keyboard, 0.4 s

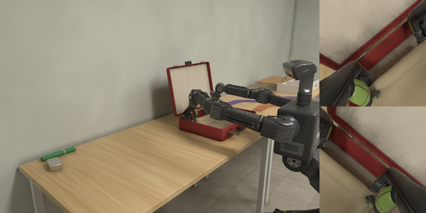R 347 577 1809, 10 97 -22, -79 21 57, 3, tips 16 30 123, 21 49 125, 5 48 126, -13 47 121, -28 48 109. L 217 574 1666, 23 97 -9, 59 -21 -78, 4, tips 16 -29 124, 21 -48 125, 5 -48 126, -12 -48 122, -27 -49 110. Base. Camera 628, -1 26 96, 100 2 0

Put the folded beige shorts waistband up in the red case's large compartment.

R> a1 f4 w1 x3 L> f4 w1 x4
